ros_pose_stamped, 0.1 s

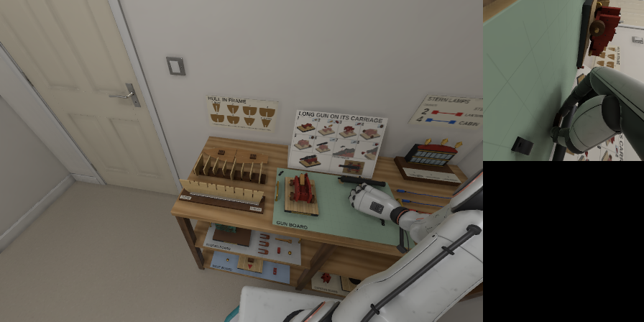R 616 -303 808, 82 -24 -52, 27 96 -1, 12, tips 21 43 176, 22 89 178, 9 62 101, -14 57 90, -30 56 81. Base. Camera 23 165 1538, 71 9 -70, 13 -99 0
pose: {position: {x: 0.6165, y: -0.3029, z: 0.8080}, orientation: {x: 0.114, y: 0.863, z: -0.072, w: 0.486}}
gripper: {position: 0.0116}
thumb: {thumb_x: 0.0212, thumb_y: 0.0428, thumb_z: 0.1765}
index: {index_x: 0.0219, index_y: 0.0889, index_z: 0.1781}
middle: {middle_x: 0.0091, middle_y: 0.0624, middle_z: 0.1006}
ring: {ring_x: -0.0137, ring_y: 0.0572, ring_z: 0.0898}
little: {little_x: -0.0299, little_y: 0.0562, little_z: 0.0807}
base: {forward: 0.0000, left: 0.0000, turn_left: 0.000}

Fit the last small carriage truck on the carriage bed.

pose: {position: {x: 0.6162, y: -0.3032, z: 0.8146}, orientation: {x: 0.114, y: 0.864, z: -0.073, w: 0.486}}
gripper: {position: 0.0000}
thumb: {thumb_x: 0.0222, thumb_y: 0.0503, thumb_z: 0.1750}
index: {index_x: 0.0228, index_y: 0.0815, index_z: 0.1767}
middle: {middle_x: 0.0092, middle_y: 0.0624, middle_z: 0.0965}
ring: {ring_x: -0.0137, ring_y: 0.0572, ring_z: 0.0857}
little: {little_x: -0.0290, little_y: 0.0571, little_z: 0.0773}
base: {forward: -0.0001, left: -0.0001, turn_left: 0.000}
